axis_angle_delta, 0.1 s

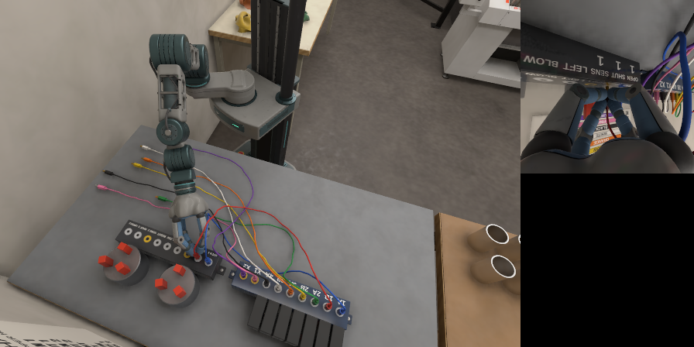R 616 380 78, 48 67 -57, -35 74 58, 7, tips 0 -12 157, 13 0 158, 0 14 158, -14 0 158. Base. Camera 672 662 806, -42 -36 -83, -67 74 2

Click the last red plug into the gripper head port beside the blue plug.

position: 0.0 0.0 -0.8; rotation: -0.75 0.66 0.03 0.2; gripper: 0.0; thumb: 0.0 0.0 0.0; index: -0.1 0.0 -0.1; middle: 0.0 -3.7 -2.8; ring: 3.7 0.0 -2.8
base: 0.0 0.0 0.0
